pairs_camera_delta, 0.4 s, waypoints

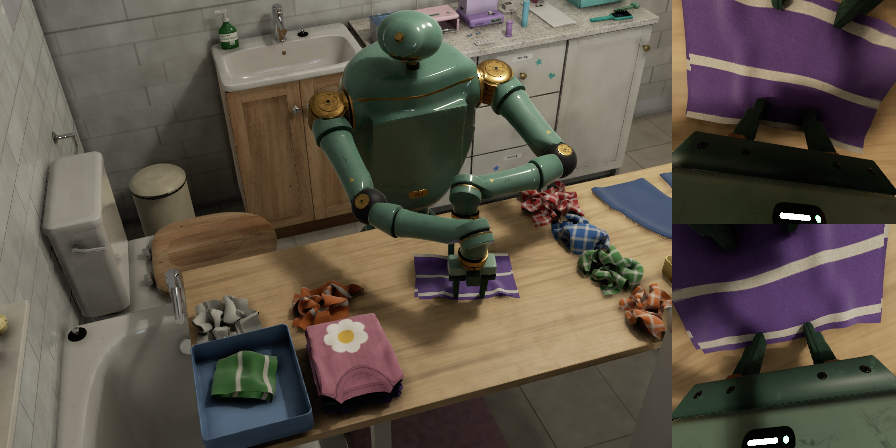R 333 172 1737, 7 70 71, 100 -4 -7, 54. L 337 100 1828, 7 87 49, -100 4 6, 53. Base. Camera 1243, -7 -78 -62

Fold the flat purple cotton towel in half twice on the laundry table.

R: position x=+0 y=-10 z=-4 rotation rx=+1.1 ry=-0.6 rz=-0.1 | L: position x=-2 y=-7 z=-4 rotation rx=-0.4 ry=-0.5 rz=-0.2 grip=+1 | base forward=+0 left=+0 turn_left=+0.0
